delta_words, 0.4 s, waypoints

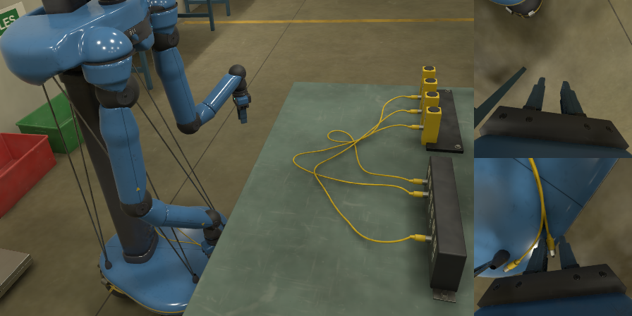R -200 1244 1149, 0 100 0, 83 0 55, 26. L -71 935 1722, 1 100 1, -28 -1 96, 32. Base. Camera 1530, -6 55 83, 99 10 0

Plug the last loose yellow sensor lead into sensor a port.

R up 1 close 6 B500500500
